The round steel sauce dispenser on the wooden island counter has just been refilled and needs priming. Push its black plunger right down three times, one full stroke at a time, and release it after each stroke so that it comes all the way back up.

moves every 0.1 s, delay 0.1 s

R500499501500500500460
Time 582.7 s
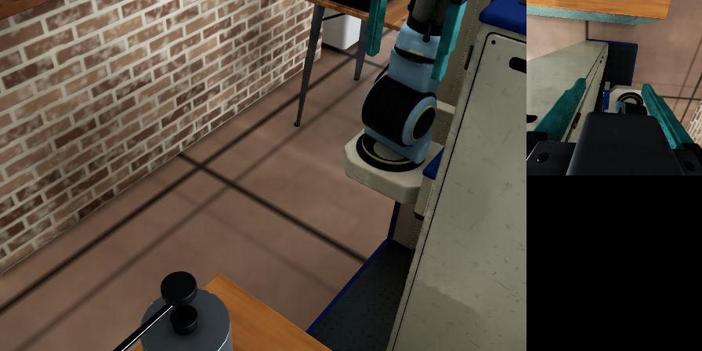C542 R547591403500600500422500563080e582557480

R499500499500500500460
R497500498500500500460
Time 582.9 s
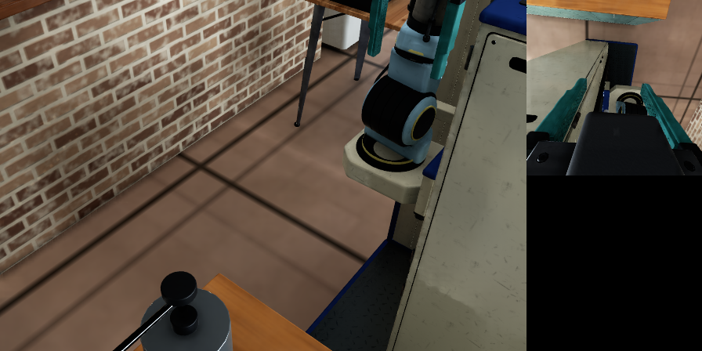C542 R547591403500600500422500563073e582557480

R493501496500500500460
R489501493500500500460
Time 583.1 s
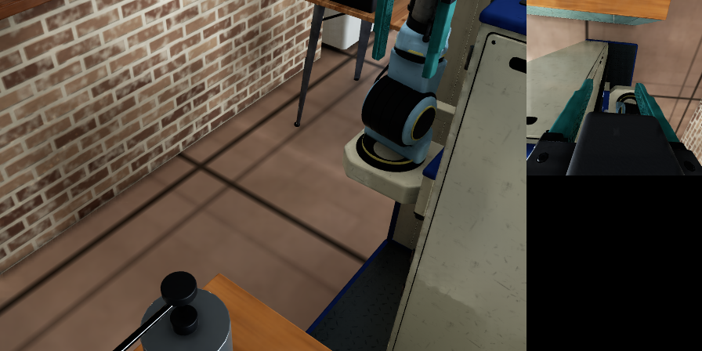C542 R546591402500600500422500563055e582557479

R485502490500500500460
R481503488500500500460
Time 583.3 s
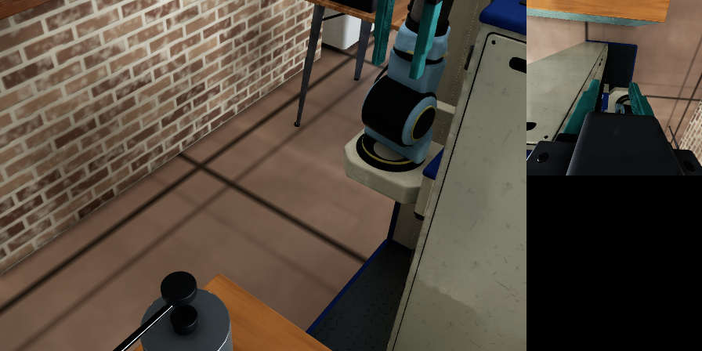C542 R544592400500600500422500563037e580557478

R478503485
R475504482
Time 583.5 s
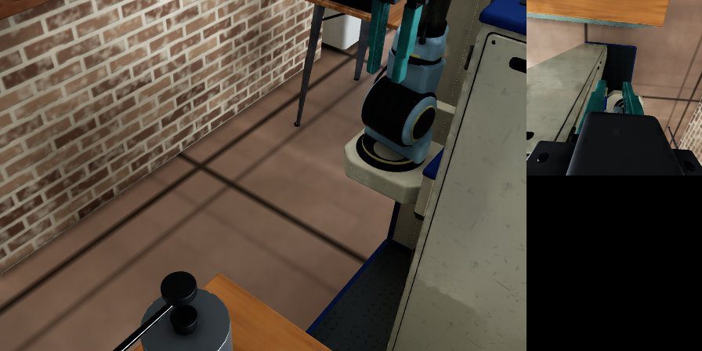C542 R539592397500600500422500563019e577556475

R472505479
R470506478
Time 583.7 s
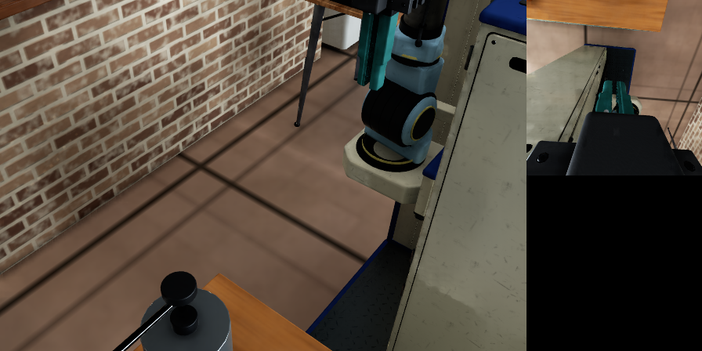C542 R534593393500600500422500563001e573556471

R468507477
R466508477
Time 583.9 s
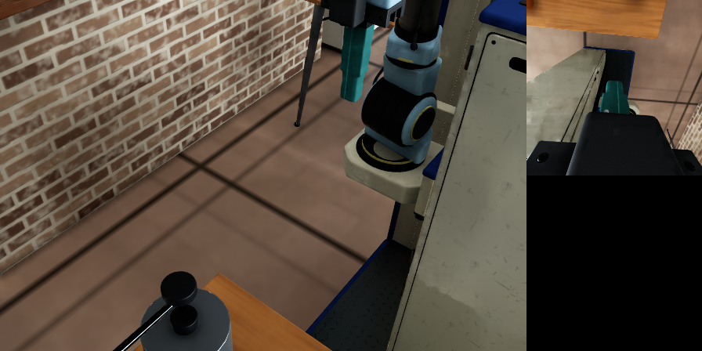C542 R527595388500600500422500563000e567556466

R464508476
R464508475
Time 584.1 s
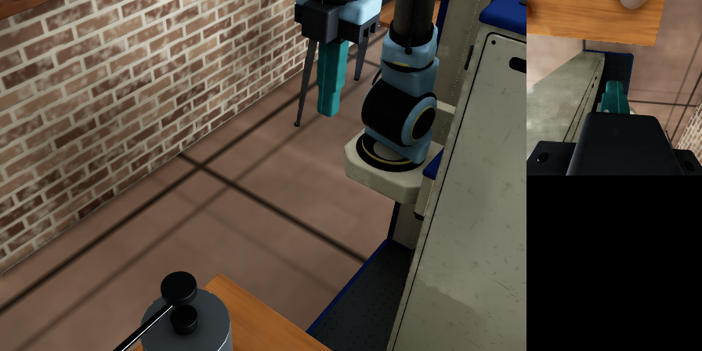C542 R520597383500600501422500563000e561557461

R464510473
R464511473
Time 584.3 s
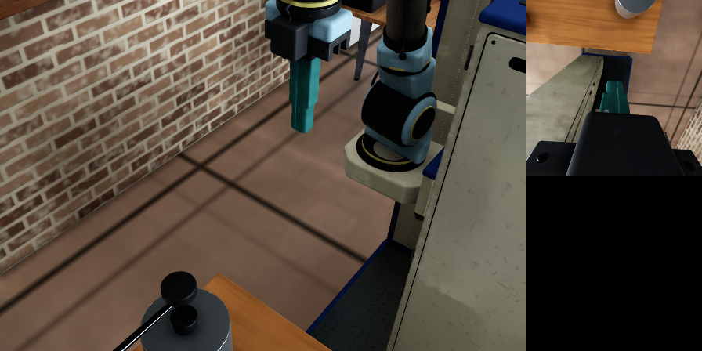C542 R512598377500600501422500563000e554559455

R465513473
R467514474
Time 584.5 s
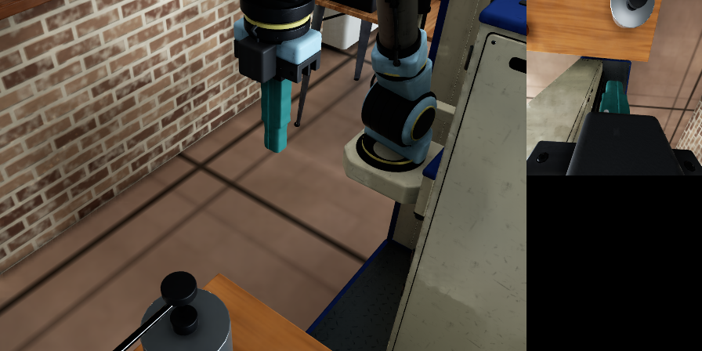C542 R504601371500600501422500563000e547561448

R468516476
R468518477
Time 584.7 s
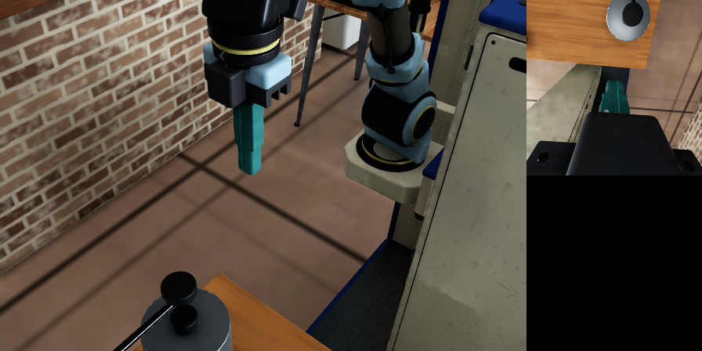C542 R497604365500600501422500563000e540565442

R470520478
R474521480
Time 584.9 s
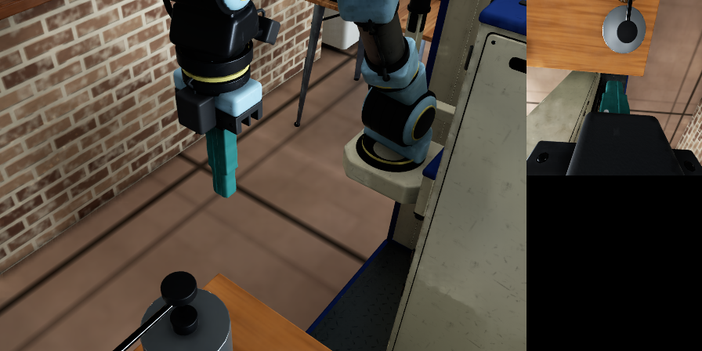C542 R490609360500600501422500563000e535569436

R478523484
R481526486
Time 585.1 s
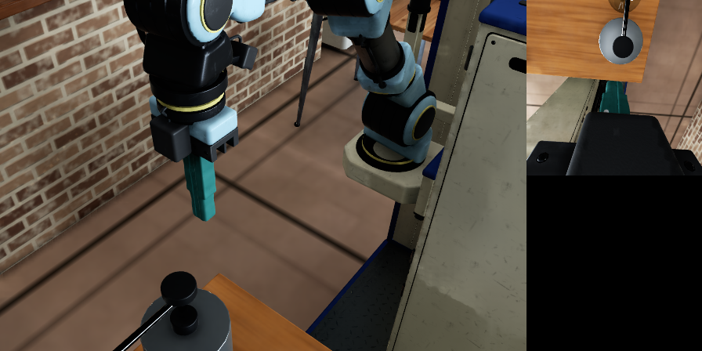C542 R485613356500600501422500563000e530574431

R486525490
R492524493
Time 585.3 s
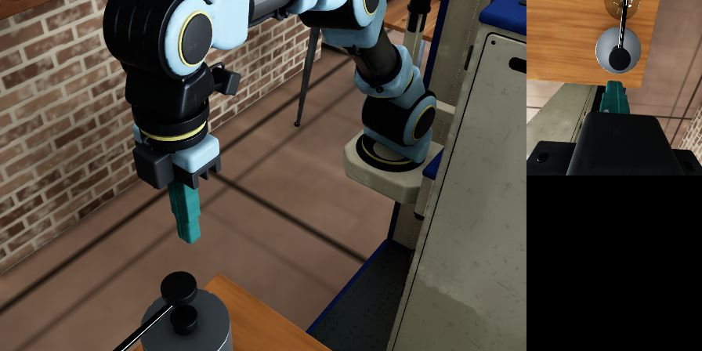C542 R481619353500600501422500563000e527577428

R495520496
R497517497
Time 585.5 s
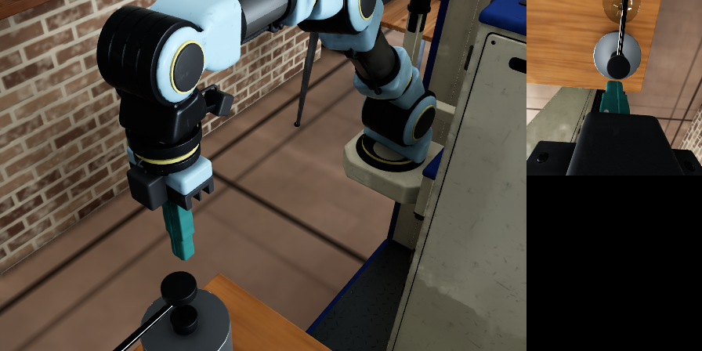C542 R480624352500600501422500563000e526578427

R499513499
R500509500
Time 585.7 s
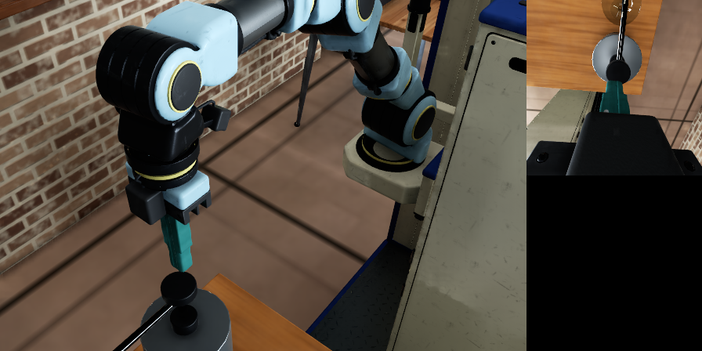C542 R479628351500600500422500563000e525578427

R500504501
hold
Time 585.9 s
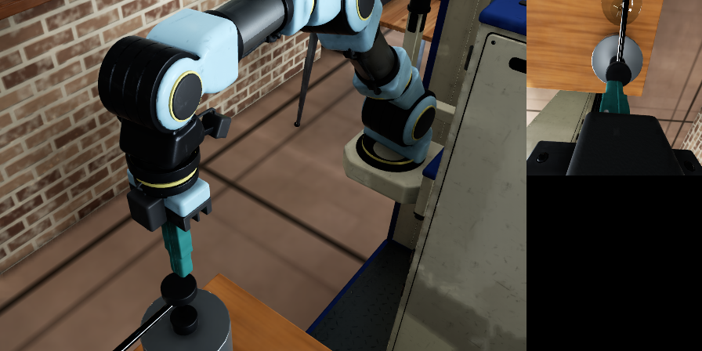C542 R479630351500600500422500563000e525578427

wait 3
R501499501
R501498501
hold
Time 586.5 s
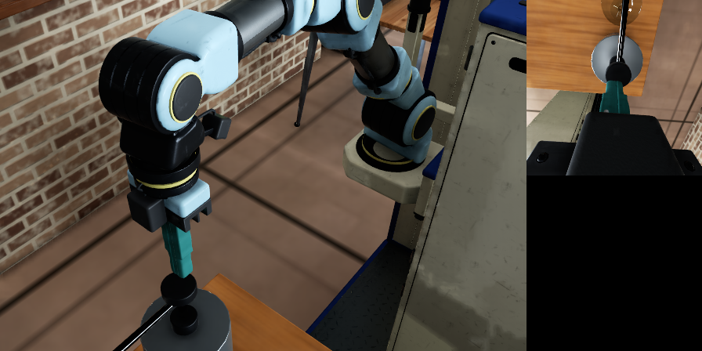C542 R479630351500600500422500563000e525578427

hold
R500500501
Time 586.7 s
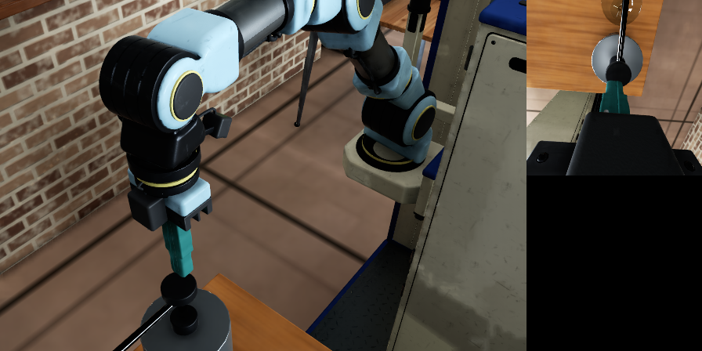C542 R479630351500600500422500563000e525578427

R499503502
R497506502
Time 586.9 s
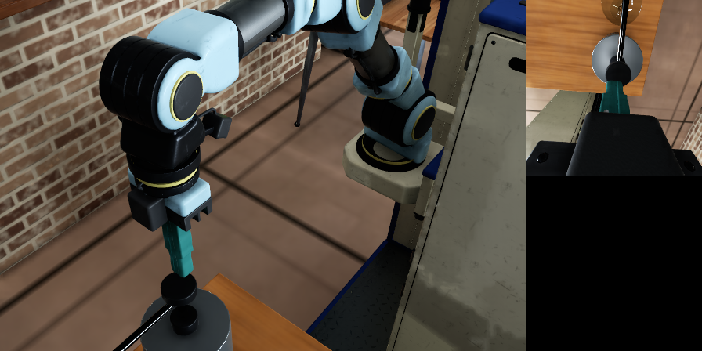C542 R479630351500600500422500563000e525578427

R496509502
R496511501
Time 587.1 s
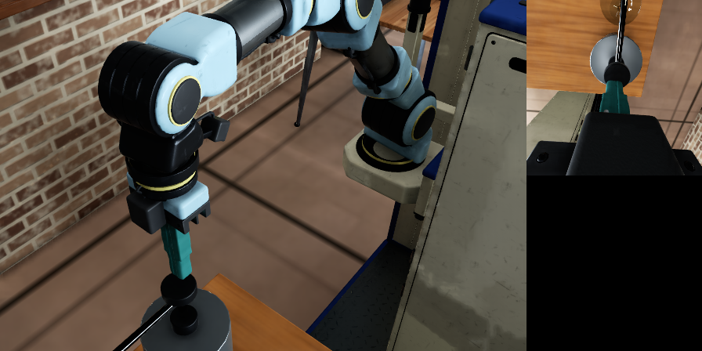C542 R478632352500600500422500563000e525578428

R497511501
R499510501
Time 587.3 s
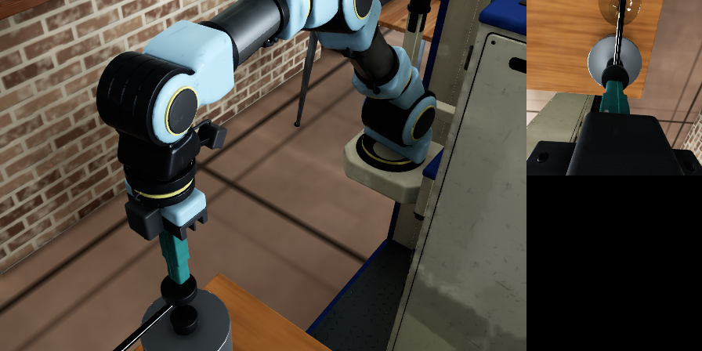C542 R477634352500600500422500563000e525578428

R500509501
R500508501
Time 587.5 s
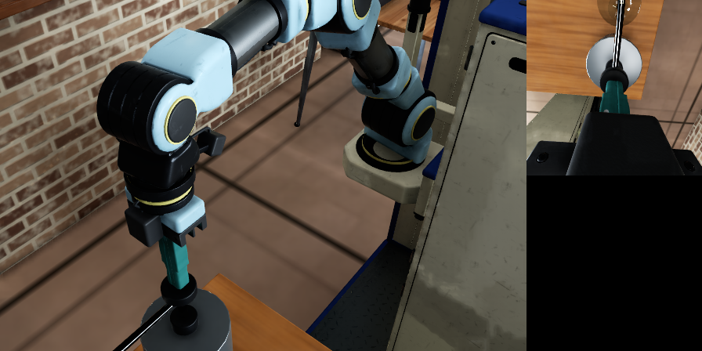C542 R477637352500600500422500563000e524578428

R500509500
R500511500
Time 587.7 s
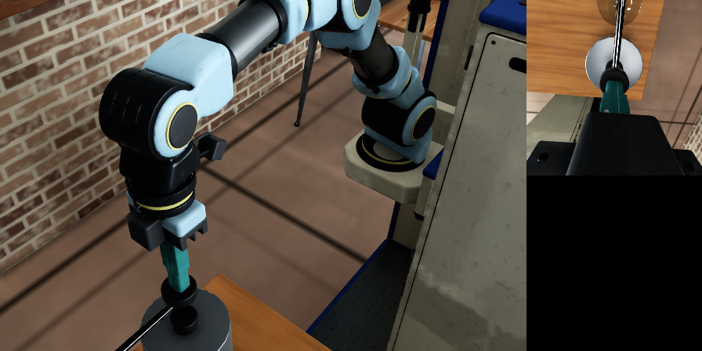C542 R477638352500600500422500563000e524578428

R500511500
R501511500
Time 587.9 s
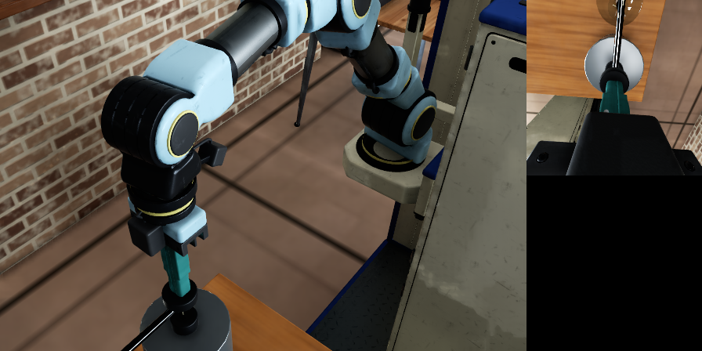C542 R477640352500600500422500563000e524578428

R501512500
R501512500
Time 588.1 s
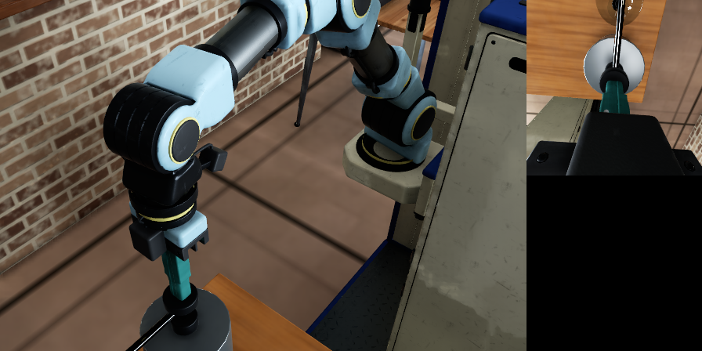C542 R477642352500600500422500563000e524578428

R501512500
R501513500
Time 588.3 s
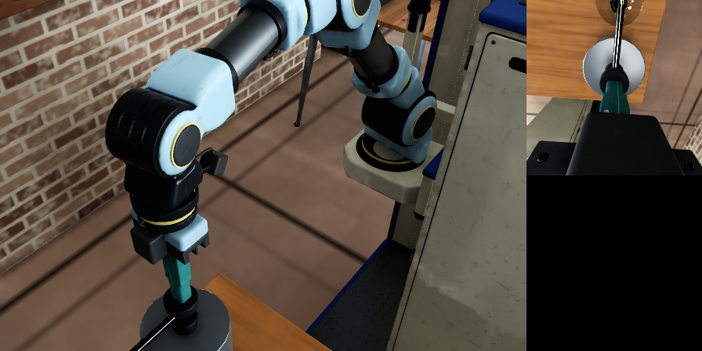C542 R477643352500600500422500563000e524578428

R501516501
R501518501
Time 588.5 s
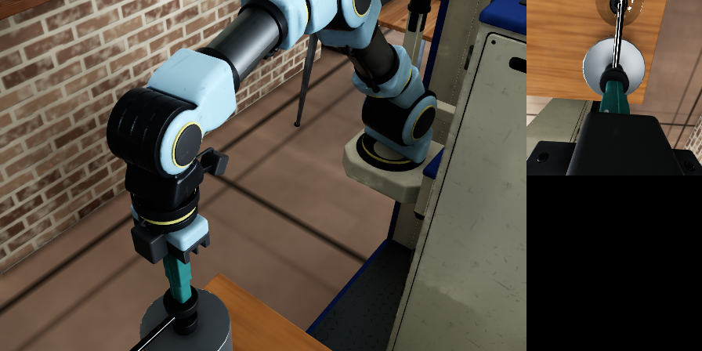C542 R477643352499600500422500563000e524578429

hold
hold
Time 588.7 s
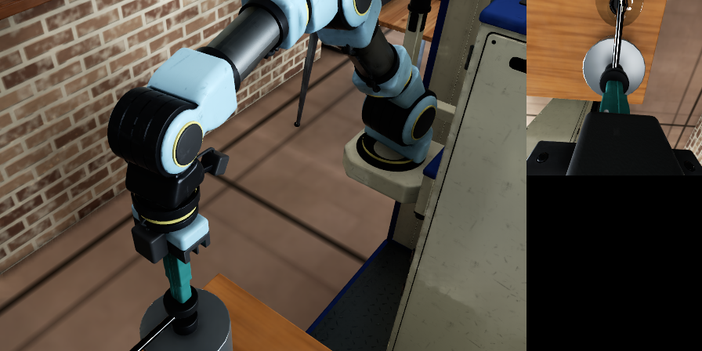C542 R477643352499600499422500563000e524577429

hold
hold
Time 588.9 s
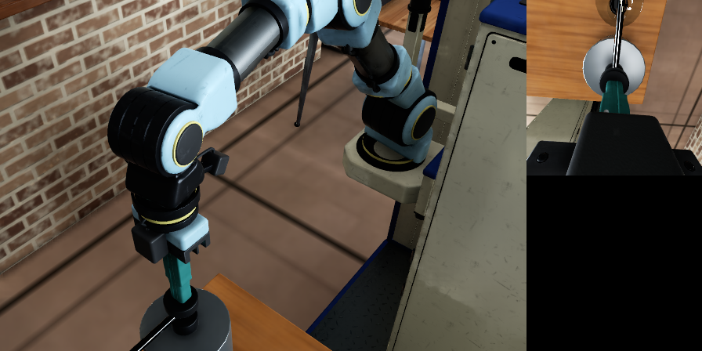C542 R477643352499600499422500563000e524577429

hold
R501520500
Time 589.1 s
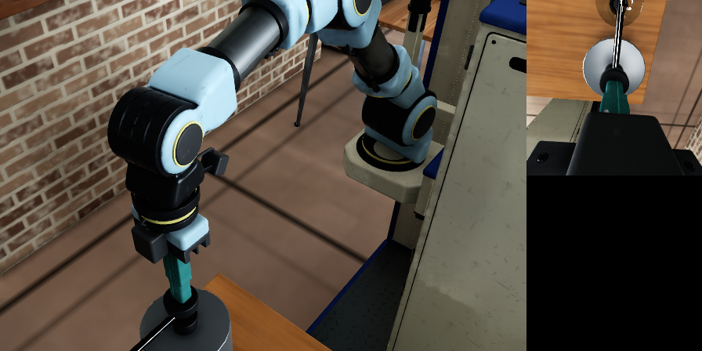C542 R477643352499600499422500563000e524578429

R501521500
hold
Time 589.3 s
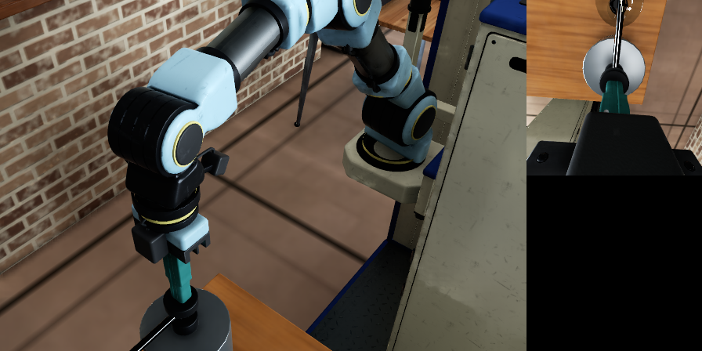C542 R477643352499600499422500563000e524578429

hold
R500516500
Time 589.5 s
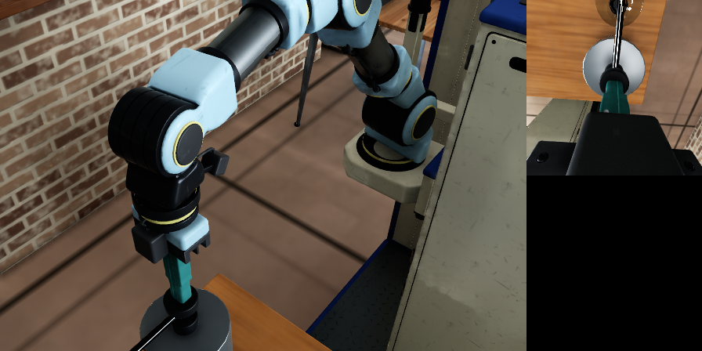C542 R477643352499600499422500563000e524578429

R500510501
R500504500
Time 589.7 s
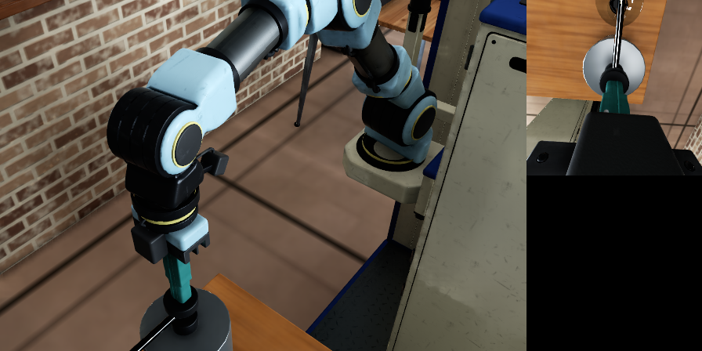C542 R477643352499600500422500563000e524578429

R500497500
R500490500
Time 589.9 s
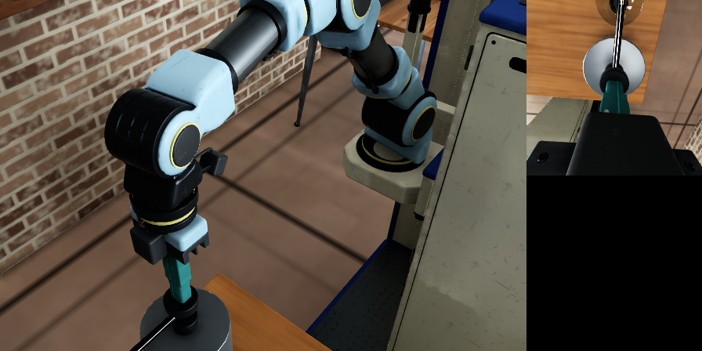C542 R477643352500600500422500563000e524578428

R501487500
R501486500
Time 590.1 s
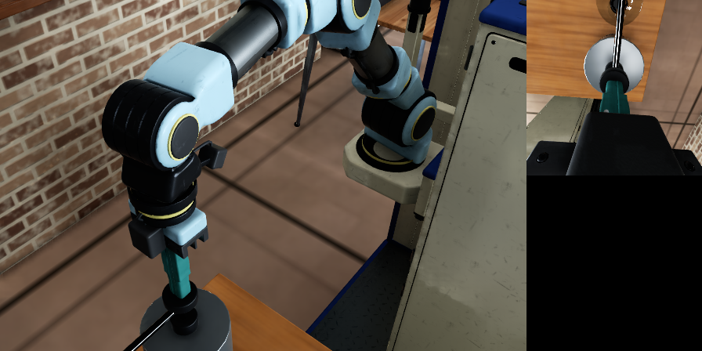C542 R477640352500600500422500563000e524578428

R500486500
R500488501
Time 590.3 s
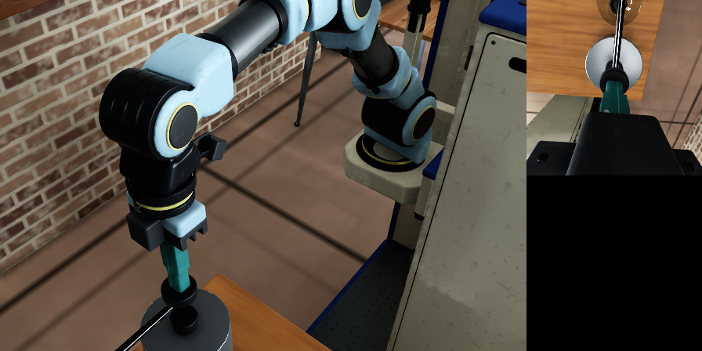C542 R477637352500600500422500563000e525578428

R500490501
hold
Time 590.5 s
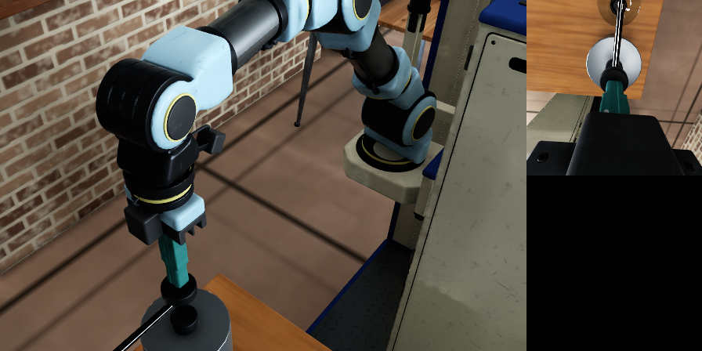C542 R477635352500600500422500563000e525578428

hold
hold
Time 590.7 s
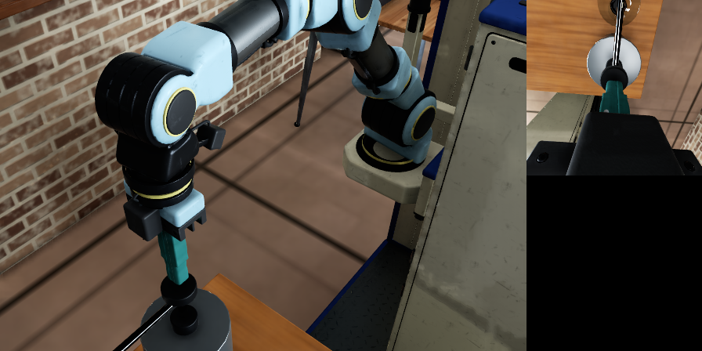C542 R477634352500600500422500563000e525578428

R500502500
R500506500
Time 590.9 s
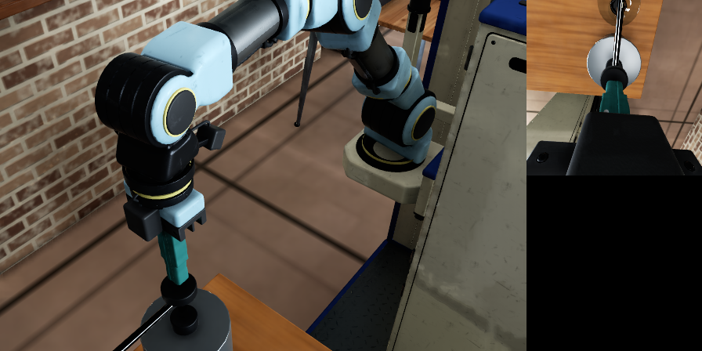C542 R477634352500600500422500563000e525578428

R500510500
R500511501
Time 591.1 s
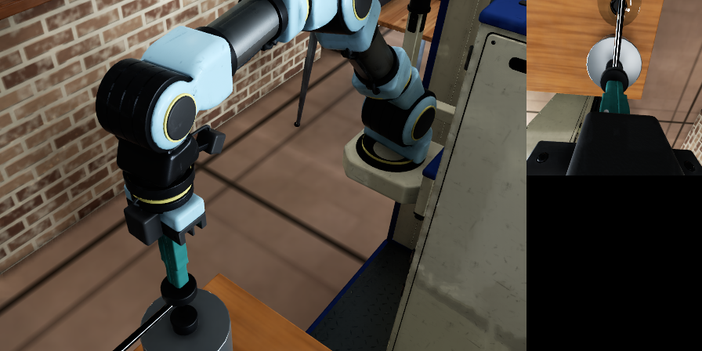C542 R477636351500600500422500563000e524578427

R500512501
R500513501
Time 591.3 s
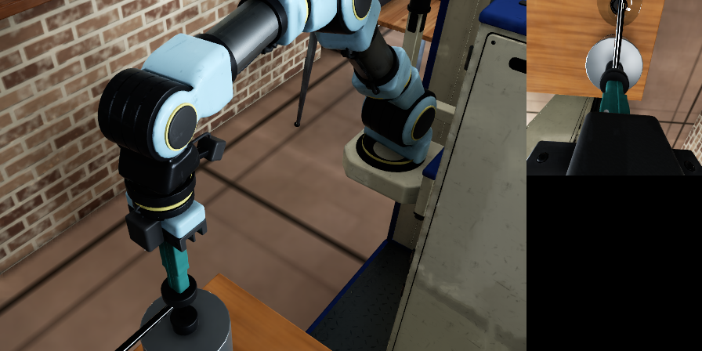C542 R477638351500600500422500563000e524578428

R501513501
R501513501
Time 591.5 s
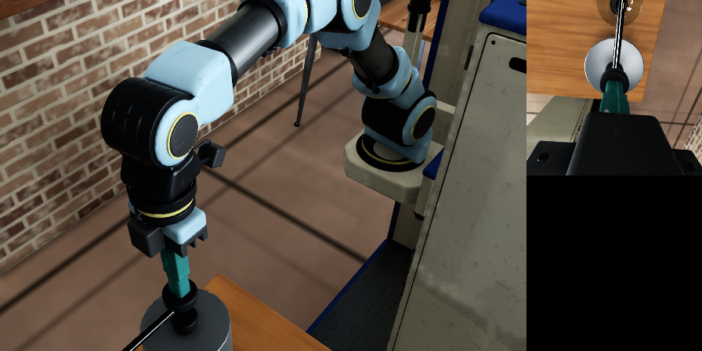C542 R477641351500600500422500563000e524578428

R501513501
R501512501
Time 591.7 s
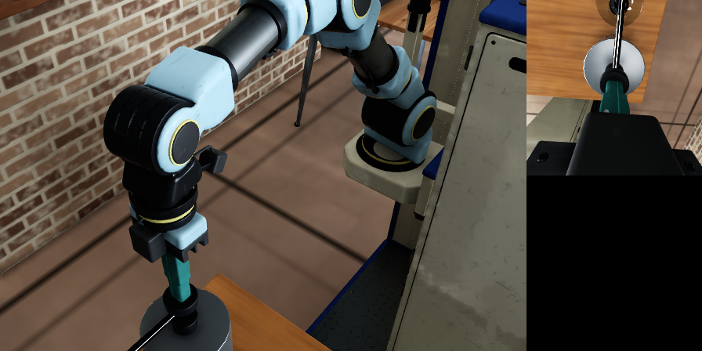C542 R477643351500600500422500563000e524578428

R501511501
R501512501
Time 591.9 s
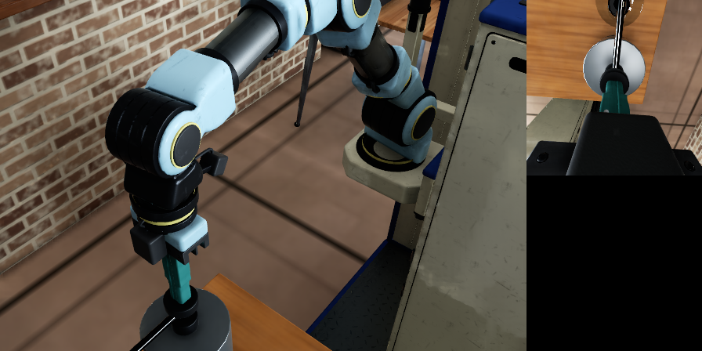C542 R477643351499600500422500563000e524578428

R501513501
hold
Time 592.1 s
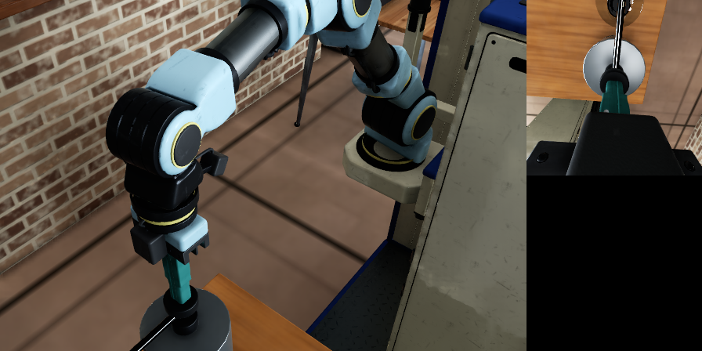C542 R477643351499600499422500563000e524578428

hold
hold
